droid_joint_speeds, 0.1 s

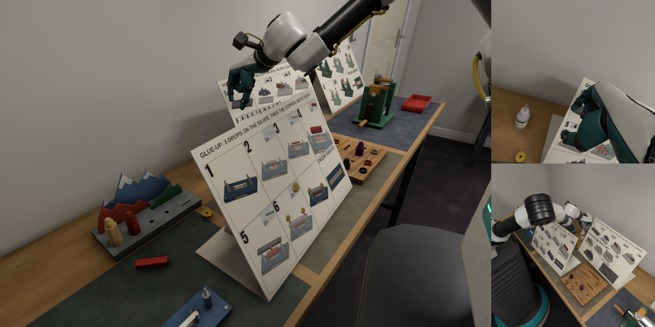R joints -26 129 115 43 -31 115, 552 -385 1108, 23 9 -97, 87 -47 16, 23, tips 15 20 124, 15 73 125, 7 44 74, -10 40 66, -22 40 59. Torso joints 361. Base. Camera 186 242 1345, 41 -75 -52, -89 -46 -4

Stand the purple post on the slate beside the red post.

[-0.01, 0.01, -0.01, 0.00, 0.01, 0.01, 0.76, 0.000, 0.000, 0.000, 0.000, 0.000, 0.000, 0.000, 0.000, 0.000, 0.000, 0.000, 0.000, 0.000, 0.000, 0.000, 0.000, -0.025, -0.023, -0.58]
